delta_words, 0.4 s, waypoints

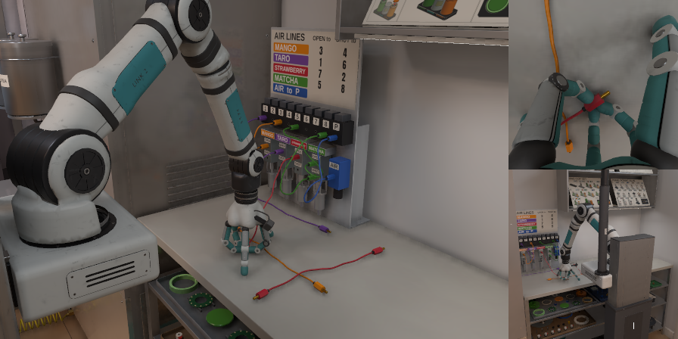R -24 594 1077, -1 100 0, -95 -1 32, 11, tips 0 -13 130, 106 -34 134, 6 12 130, -7 12 131, -107 -35 134. Base. Camera 594, 0 32 95, 100 0 0

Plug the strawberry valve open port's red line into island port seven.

R right 1 up 16 away 12 cw 6 close 11t500516488i489503507m493486489r508484487l510503507 B500500500
